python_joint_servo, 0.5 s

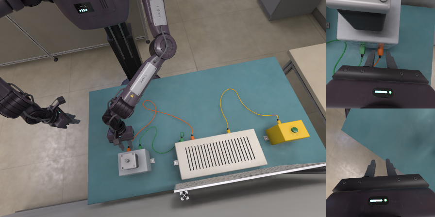R joints 97 50 -123 93 -61 18 3, 456 -256 142, -17 20 -97, 77 64 0, 30. L joints 53 6 -70 57 -43 -52 104, 630 -21 81, 48 -1 -88, -1 -100 0, 31. Torso joints 839. Base. Camera 789 204 873, -38 -2 -92, 16 98 -9
right.servo_j([1.693, 0.866, -2.152, 1.617, -1.064, 0.316, 0.046])
right.gripper.move(0.030)
left.servo_j([0.929, 0.104, -1.223, 1.001, -0.747, -0.903, 1.813])
left.gripper.move(0.031)
torso.move(0.839)
base.move(0.000, 0.000, 0.000)

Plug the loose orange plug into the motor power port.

right.servo_j([1.692, 0.865, -2.152, 1.613, -1.063, 0.317, 0.044])
left.servo_j([0.732, 0.201, -1.008, 1.489, -1.161, -1.240, 2.126])
